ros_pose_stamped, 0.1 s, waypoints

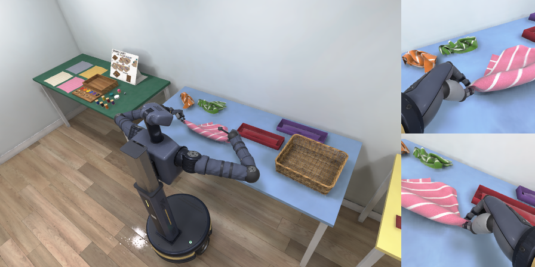R 507 -201 70, 3 39 -92, 99 9 7, 0, tips 13 39 126, 16 53 126, 6 45 63, -11 43 56, -22 42 51. L 507 224 70, 5 -46 -89, -100 1 -6, 0, tips 15 -40 125, 16 -53 126, 7 -45 63, -10 -43 56, -22 -42 51. Base. Camera -560 -869 1336, 55 48 -69, 58 -81 -10
right_pose: {position: {x: 0.5074, y: -0.2015, z: 0.0700}, orientation: {x: -0.656, y: -0.728, z: -0.157, w: 0.122}}
right_gripper: {position: 0.0000}
right_thumb: {thumb_x: 0.0127, thumb_y: 0.0385, thumb_z: 0.1256}
right_index: {index_x: 0.0163, index_y: 0.0531, index_z: 0.1261}
right_middle: {middle_x: 0.0063, middle_y: 0.0446, middle_z: 0.0629}
right_ring: {ring_x: -0.0105, ring_y: 0.0427, ring_z: 0.0557}
right_little: {little_x: -0.0222, little_y: 0.0422, little_z: 0.0509}
left_pose: {position: {x: 0.5074, y: 0.2240, z: 0.0698}, orientation: {x: 0.678, y: -0.695, z: 0.189, w: 0.147}}
left_gripper: {position: 0.0000}
left_thumb: {thumb_x: 0.0147, thumb_y: -0.0396, thumb_z: 0.1248}
left_index: {index_x: 0.0162, index_y: -0.0533, index_z: 0.1261}
left_middle: {middle_x: 0.0065, middle_y: -0.0449, middle_z: 0.0629}
left_ring: {ring_x: -0.0100, ring_y: -0.0425, ring_z: 0.0560}
left_little: {little_x: -0.0217, little_y: -0.0415, little_z: 0.0508}
base: {forward: 0.0000, left: 0.0000, turn_left: 0.000}

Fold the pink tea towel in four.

right_pose: {position: {x: 0.4575, y: -0.2007, z: 0.0355}, orientation: {x: -0.665, y: -0.724, z: -0.130, w: 0.129}}
right_thumb: {thumb_x: 0.0157, thumb_y: 0.0540, thumb_z: 0.1209}
right_index: {index_x: 0.0185, index_y: 0.0387, index_z: 0.1213}
right_middle: {middle_x: 0.0063, middle_y: 0.0438, middle_z: 0.0634}
right_ring: {ring_x: -0.0107, ring_y: 0.0428, ring_z: 0.0554}
right_little: {little_x: -0.0214, little_y: 0.0413, little_z: 0.0510}
left_pose: {position: {x: 0.4569, y: 0.2239, z: 0.0346}, orientation: {x: 0.687, y: -0.692, z: 0.160, w: 0.155}}
left_thumb: {thumb_x: 0.0157, thumb_y: -0.0526, thumb_z: 0.1199}
left_index: {index_x: 0.0184, index_y: -0.0403, index_z: 0.1212}
left_middle: {middle_x: 0.0065, middle_y: -0.0447, middle_z: 0.0629}
left_ring: {ring_x: -0.0101, ring_y: -0.0428, ring_z: 0.0559}
left_little: {little_x: -0.0213, little_y: -0.0415, little_z: 0.0507}
